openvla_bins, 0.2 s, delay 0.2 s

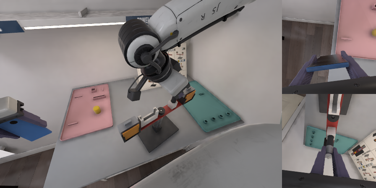R 140 -6 363, 56 31 77, -50 -62 61, 18. L -426 135 361, -13 54 83, 84 -38 38, 71. Base. Head -25 45. Camera 1362, 0 -71 -71

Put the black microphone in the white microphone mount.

128 129 129 128 128 128 1 128 128 128 128 128 128 122 128 128 128 128 128
